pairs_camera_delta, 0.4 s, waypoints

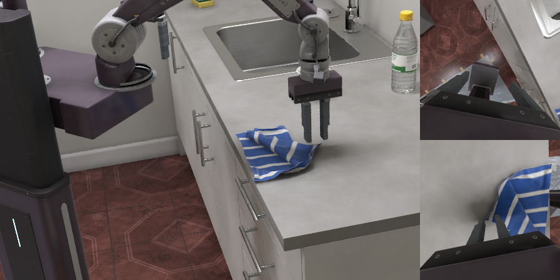R 245 -12 1617, 8 89 45, -97 17 -15, 28. L -173 -247 1951, 8 89 46, 83 19 -52, 110. Camera 787, -9 -89 -46

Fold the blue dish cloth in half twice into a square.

R: position x=-1 y=+21 z=+13 rotation rx=+0.6 ry=+0.0 rz=-0.3 | L: position x=+0 y=+0 z=+0
